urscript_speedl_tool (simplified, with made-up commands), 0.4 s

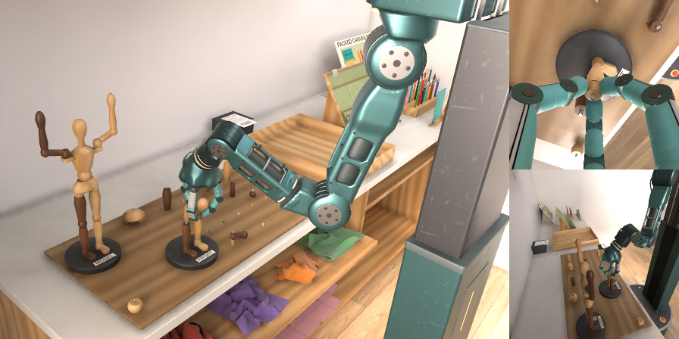R -98 659 1036, -6 100 7, 70 9 -71, 14, tips 0 -16 151, 13 8 151, -13 7 151. Base. Camera 785, 3 46 89, 100 -6 0

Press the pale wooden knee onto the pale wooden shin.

speedl(in_tool([0.000, 0.000, -0.012, 0.00, 0.00, 0.00]), a=5)
rq_move(221)
set_thumb([0.000, -0.029, 0.011])
set_index([0.030, 0.019, 0.014])
set_middle([-0.031, 0.020, 0.014])
set_base([0.000, 0.000, 0.000])
